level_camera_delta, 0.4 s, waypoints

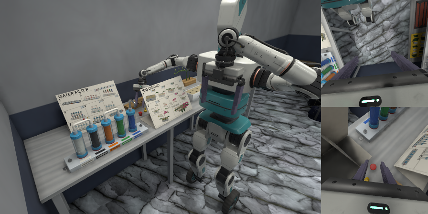R -181 626 1177, -13 85 -52, -97 -1 23, 46. L 227 330 611, 0 100 0, 66 0 -75, 128. Base. Camera 1516, -1 48 88, 100 2 0

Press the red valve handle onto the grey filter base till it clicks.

R500567502500500500500 L500500500 B500500500
